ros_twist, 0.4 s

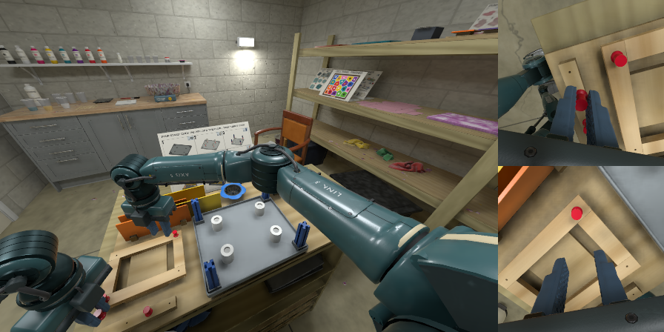R 485 81 119, 1 0 -100, -49 -87 0, 30. L 345 205 91, 0 0 -100, 87 -49 0, 13. Base. Head -23 33. Camera 111 -35 533, 77 -33 -54, -39 -92 0

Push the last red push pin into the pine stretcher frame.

right_twist: {linear: {x: -0.046, y: -0.003, z: -0.011}, angular: {x: 0.00, y: 0.00, z: 0.00}}
right_gripper: {position: 0.030}
left_twist: {linear: {x: 0.115, y: 0.168, z: -0.007}, angular: {x: 0.00, y: 0.00, z: 0.00}}
left_gripper: {position: 0.000}
cmd_vel: {linear: {x: 0.000, y: 0.000}, angular: {z: 0.000}}
head: {pan: 0.00, tilt: 0.00}
